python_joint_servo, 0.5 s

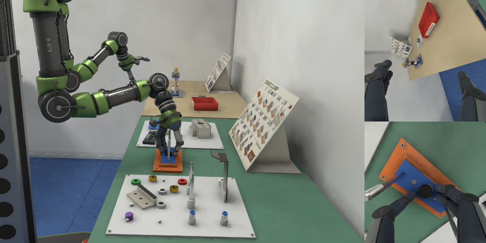R joints -12 -4 107 -38 -88 -112, 461 -211 843, 0 0 -100, -50 87 0, 37, tips 0 -27 145, 12 28 146, -12 28 146. L joints 35 -4 130 0 -106 0, 468 491 1025, 71 50 -50, -41 -28 -87, 126, tips 0 75 145, 12 -74 147, -12 -74 147. Torso joints 662. Base. Camera 188 -1301 1282, 27 92 -28, 96 -27 4
right.servo_j([-0.203, -0.075, 1.871, -0.658, -1.544, -1.956])
right.gripper.move(0.037)
right.move_thumb(0.000, -0.027, 0.145)
right.move_index(0.012, 0.028, 0.146)
right.move_middle(-0.012, 0.028, 0.146)
left.servo_j([0.608, -0.066, 2.267, -0.001, -1.846, 0.001])
left.gripper.move(0.126)
left.move_thumb(0.000, 0.075, 0.145)
left.move_index(0.012, -0.074, 0.147)
left.move_middle(-0.012, -0.074, 0.147)
torso.move(0.662)
base.move(0.000, 0.000, 0.000)

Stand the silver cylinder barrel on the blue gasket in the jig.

right.servo_j([-0.206, -0.070, 1.914, -0.659, -1.584, -1.984])
right.gripper.move(0.032)
right.move_thumb(0.000, -0.025, 0.145)
right.move_index(0.012, 0.026, 0.146)
right.move_middle(-0.012, 0.026, 0.146)
